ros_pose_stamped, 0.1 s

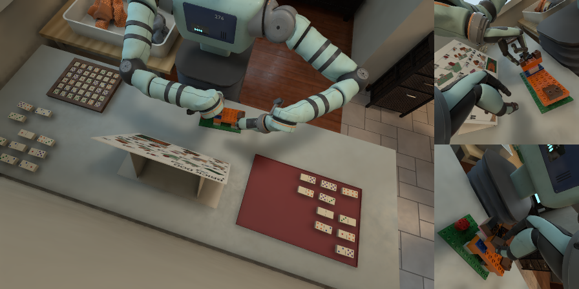R 320 113 873, -6 23 -97, -99 -14 2, 6, tips 13 25 105, 14 49 105, 6 38 52. L 373 223 877, -25 -7 -97, -29 96 0, 9, tips 13 -24 105, 13 -55 106, 5 -36 62. Base. Camera 777 199 1597, -39 -6 -92, -30 95 6
right_pose: {position: {x: 0.3196, y: 0.1134, z: 0.8734}, orientation: {x: -0.750, y: 0.651, z: 0.099, w: 0.070}}
right_gripper: {position: 0.0059}
right_thumb: {thumb_x: 0.0133, thumb_y: 0.0252, thumb_z: 0.1046}
right_index: {index_x: 0.0135, index_y: 0.0491, index_z: 0.1051}
right_middle: {middle_x: 0.0056, middle_y: 0.0383, middle_z: 0.0524}
left_pose: {position: {x: 0.3727, y: 0.2232, z: 0.8772}, orientation: {x: 0.145, y: -0.981, z: 0.017, w: 0.130}}
left_gripper: {position: 0.0093}
left_thumb: {thumb_x: 0.0130, thumb_y: -0.0236, thumb_z: 0.1047}
left_index: {index_x: 0.0131, index_y: -0.0546, index_z: 0.1055}
left_middle: {middle_x: 0.0054, middle_y: -0.0363, middle_z: 0.0621}
base: {forward: 0.0000, left: 0.0000, turn_left: 0.000}

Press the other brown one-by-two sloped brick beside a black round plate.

right_pose: {position: {x: 0.3205, y: 0.1129, z: 0.8710}, orientation: {x: -0.750, y: 0.651, z: 0.099, w: 0.069}}
right_gripper: {position: 0.0074}
right_thumb: {thumb_x: 0.0133, thumb_y: 0.0242, thumb_z: 0.1046}
right_index: {index_x: 0.0125, index_y: 0.0511, index_z: 0.1051}
right_middle: {middle_x: 0.0056, middle_y: 0.0384, middle_z: 0.0524}
left_pose: {position: {x: 0.3729, y: 0.2232, z: 0.8770}, orientation: {x: 0.145, y: -0.981, z: 0.017, w: 0.131}}
left_thumb: {thumb_x: 0.0131, thumb_y: -0.0236, thumb_z: 0.1047}
left_index: {index_x: 0.0131, index_y: -0.0538, index_z: 0.1055}
left_middle: {middle_x: 0.0053, middle_y: -0.0363, middle_z: 0.0619}
